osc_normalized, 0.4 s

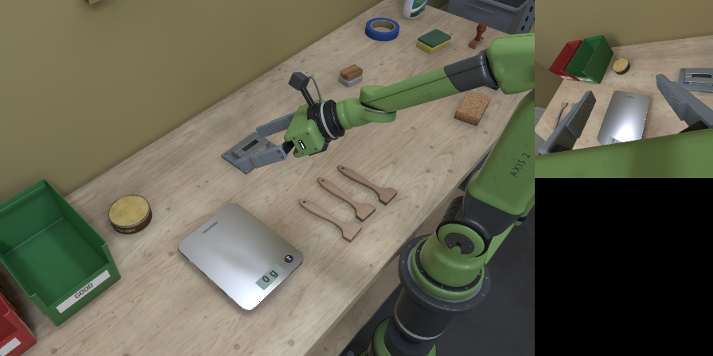R 360 142 232, 71 47 -52, 45 -88 -18, 104. Camera -73 551 796, 47 -48 -74, -72 -69 -2

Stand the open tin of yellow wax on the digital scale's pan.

[0.077, 0.065, -0.036, -0.040, 0.020, 0.029, -1.00]
